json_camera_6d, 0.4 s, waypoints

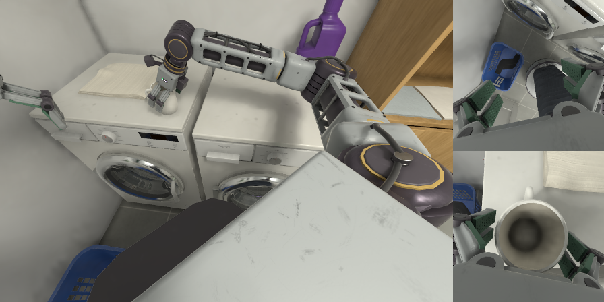R -223 -193 633, -46 40 79, 38 -72 58, 112. L -378 -28 323, 0 63 78, 79 -47 38, 112. Camera 422, 0 -63 -78
{"right": {"position": [-0.223, -0.193, 0.633], "rotation": [-0.802, -0.569, -0.182, 0.379, -0.719, 0.582], "gripper": 0.112}, "left": {"position": [-0.378, -0.028, 0.323], "rotation": [-0.608, -0.618, 0.498, 0.794, -0.471, 0.383], "gripper": 0.112}}

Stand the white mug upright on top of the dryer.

{"right": {"position": [-0.223, -0.193, 0.633], "rotation": [-0.801, -0.570, -0.182, 0.379, -0.719, 0.582], "gripper": 0.073}, "left": {"position": [-0.378, -0.028, 0.323], "rotation": [-0.608, -0.619, 0.498, 0.794, -0.471, 0.383], "gripper": 0.112}}
